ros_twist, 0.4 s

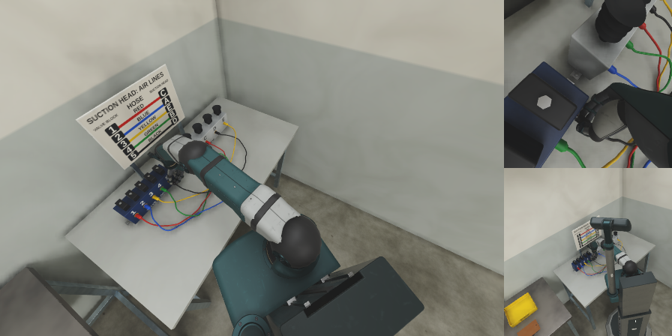R 648 272 57, -28 53 -80, 38 -70 -60, 11, tips 16 34 124, 23 60 125, 7 60 124. Base. Head -27 56. Camera 4 140 935, 50 -26 -83, -46 -89 0

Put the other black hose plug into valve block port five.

twist: {linear: {x: 0.010, y: 0.006, z: -0.001}, angular: {x: 0.00, y: 0.00, z: 0.00}}
gripper: {position: 0.000}
thumb: {thumb_x: 0.000, thumb_y: 0.011, thumb_z: -0.005}
index: {index_x: -0.001, index_y: -0.004, index_z: -0.002}
middle: {middle_x: -0.001, middle_y: -0.003, middle_z: -0.002}
cmd_vel: {linear: {x: 0.000, y: 0.000}, angular: {z: 0.000}}
head: {pan: 0.00, tilt: 0.00}
